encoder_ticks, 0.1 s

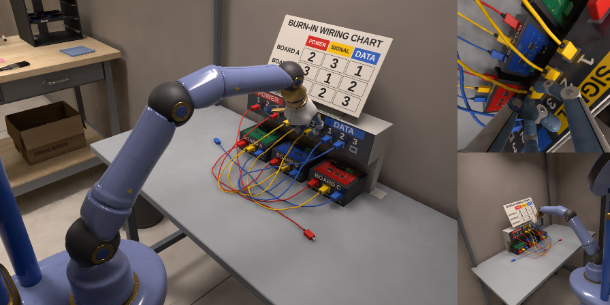R joints 5 32 -5 64 12 52 -14, 725 -60 1031, 54 4 -84, 84 1 54, 22, tips 0 29 101, 14 1 143, -14 0 142. Torso joints 415. Base. Camera -133 -618 1569, 59 61 -53, 73 -68 3
2099,2415,1988,2775,2187,2645,1888,22,0,29,101,14,1,143,-14,0,142,415,0,0,2048

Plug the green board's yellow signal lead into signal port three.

2099,2446,1988,2728,2186,2658,1894,7,0,28,102,-2,1,137,2,3,136,415,0,0,2048
